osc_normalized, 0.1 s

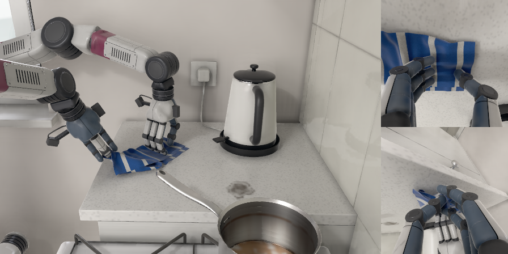R 601 30 961, 33 34 -88, -57 82 10, 0, tips 0 -5 145, 23 -4 145, 0 11 149, -23 -5 145. L 745 137 929, -1 1 -100, 57 82 0, 34, tips 0 27 145, 23 -25 147, 0 -25 146, -23 -25 147. Camera 843 -807 1416, -2 91 -41, 100 2 0

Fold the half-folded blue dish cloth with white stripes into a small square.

[-0.004, -0.014, -0.014, 0.020, 0.030, -0.036, 1.00, 0.000, 0.000, 0.000, 0.000, 0.000, 0.000, 0.000, 0.000, 0.000, 0.000, 0.000, 0.000, 0.000, 0.000, 0.000, 0.000, 0.000, 0.000, 0.45, 0.000, 0.000, 0.000, 0.000, 0.000, 0.000, 0.000, 0.000, 0.000, 0.000, 0.000, 0.000]
